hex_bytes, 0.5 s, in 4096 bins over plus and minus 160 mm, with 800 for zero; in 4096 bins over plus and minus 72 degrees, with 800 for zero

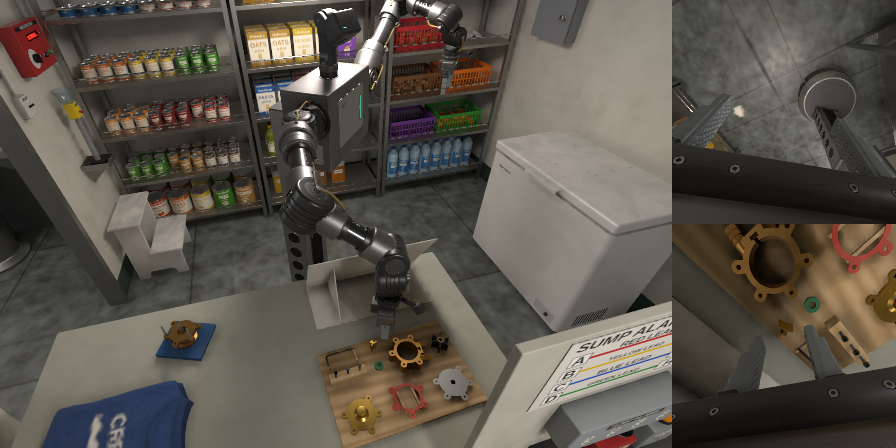R 112 881 608, 0 100 0, -22 0 -98, 44. L 470 541 1604, 0 100 0, -42 0 -91, 110. Base. Camera 1023, -2 63 78, 100 4 0

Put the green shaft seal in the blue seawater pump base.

795A07C408008008009AA800800800800800800000800800800
